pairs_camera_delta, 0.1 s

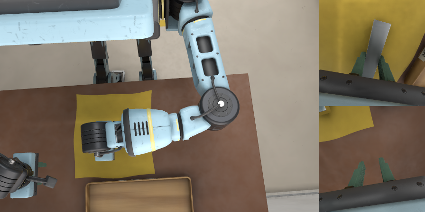R -352 200 790, 0 20 98, 4 98 -20, 34. L -155 121 855, 0 21 98, 4 98 -21, 30. Base. Camera 893, 0 -20 -98

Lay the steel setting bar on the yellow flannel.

R: position x=+0 y=+0 z=+0 | L: position x=+2 y=+3 z=+12 rotation rx=+0.2 ry=+0.0 rz=+0.0 grip=-30 | base forward=+0 left=+0 turn_left=+0.0
